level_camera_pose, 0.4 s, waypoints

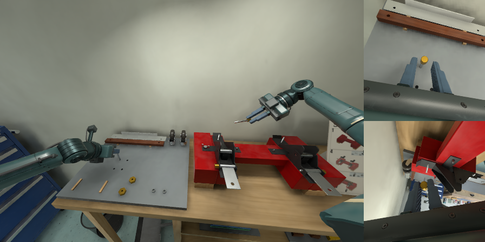R 314 277 477, -75 66 4, 26 36 -89, 14. L -326 420 420, 6 71 70, 100 0 -8, 28. Base. Head -15 31. Camera 521, 0 52 86, 100 0 0
R579569369425566504526536411014 L419605355506571570600500492028 B500500500 E500500

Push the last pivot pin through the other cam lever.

R579569369425566504527536411000 L419608358506570571600500492000
